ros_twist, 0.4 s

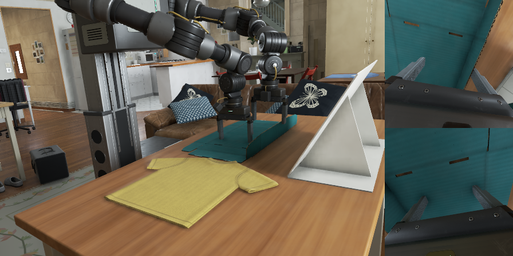R 451 47 15, 0 0 -100, -99 11 0, 110. L 545 165 63, -5 1 -100, 99 -14 -5, 110. Base. Camera 862 -961 338, -49 84 -24, 87 49 -8

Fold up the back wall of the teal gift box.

right_twist: {linear: {x: 0.000, y: 0.000, z: 0.000}, angular: {x: 0.00, y: 0.00, z: 0.00}}
right_gripper: {position: 0.110}
left_twist: {linear: {x: -0.066, y: 0.010, z: -0.023}, angular: {x: 0.00, y: 0.00, z: 0.00}}
left_gripper: {position: 0.110}
cmd_vel: {linear: {x: 0.000, y: 0.000}, angular: {z: 0.000}}
